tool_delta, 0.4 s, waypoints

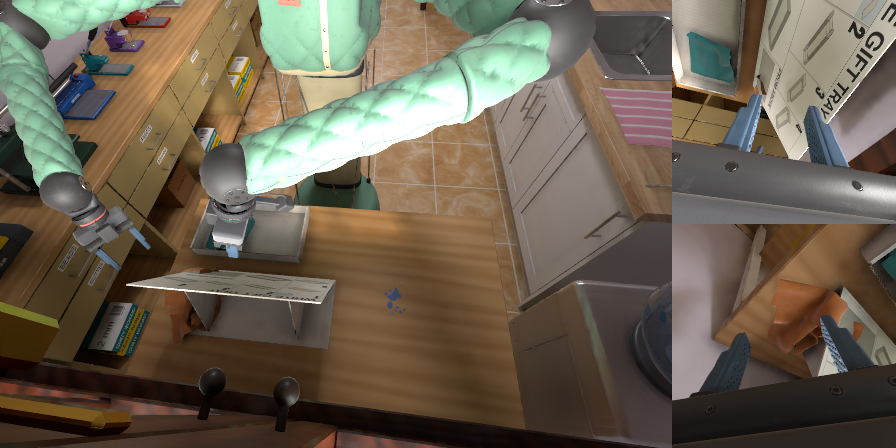R -579 707 361, 22 93 -29, 65 8 75, 72. L -228 535 299, -29 96 1, -5 -1 -100, 44. Base. Camera 868, -4 85 53, 100 5 0

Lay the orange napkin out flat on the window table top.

R508528491511495524490 L490535497518491495500 B500500500
